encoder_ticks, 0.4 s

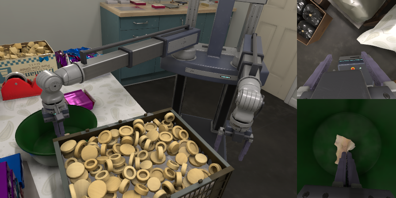R joints 26 197 197 0 -90 112, 763 -522 31, 0 0 -100, 67 -74 0, 2. L joints -8 86 108 0 -90 8, 639 91 31, 0 0 -100, 0 -100 0, 80. Torso joints 520. Camera 1253 -85 605, -82 -19 -54, -27 96 7
2347,197,197,2048,1025,3320,2,1961,86,108,2047,1024,2135,80,520

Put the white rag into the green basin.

2347,197,197,2048,1024,3320,42,1961,86,108,2047,1024,2135,80,520
